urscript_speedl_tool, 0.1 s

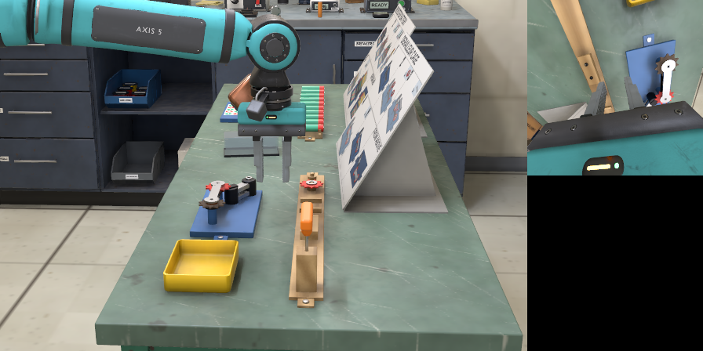R 10 450 1305, 0 100 0, -100 0 7, 33. Camera 556, 0 33 94, 100 1 0

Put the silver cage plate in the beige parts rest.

speedl(in_tool([-0.090, 0.203, -0.002, 0.00, 0.00, 0.00]), a=5)
rq_move(179)
